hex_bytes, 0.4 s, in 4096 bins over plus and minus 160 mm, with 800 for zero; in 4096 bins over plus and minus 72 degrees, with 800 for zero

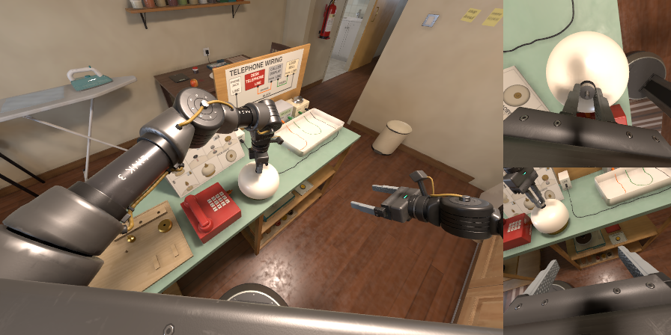R 382 483 295, -42 64 64, 84 0 55, 110. L 33 564 492, -1 100 1, 15 1 -99, 25. Base. Head 5 49. Camera 711, 0 75 66, 100 0 0

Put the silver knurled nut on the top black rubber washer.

80080080080080080000D7FD7FC8037FA7F8D69A41800800800800800
